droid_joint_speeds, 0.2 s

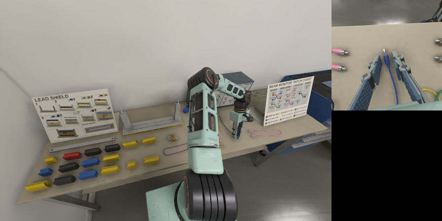R joints 16 70 -55 84 38 60 94, 305 -452 26, -35 -7 -93, -21 98 1, 28. Torso joints 420. Base. Head -14 46. Camera -2 115 707, 68 -17 -72, -25 -97 0

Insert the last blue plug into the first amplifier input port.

[0.01, 0.01, 0.01, -0.01, 0.00, 0.00, 0.00, 0.80, 0.000, 0.000, 0.000, 0.00, 0.00, 0.00]
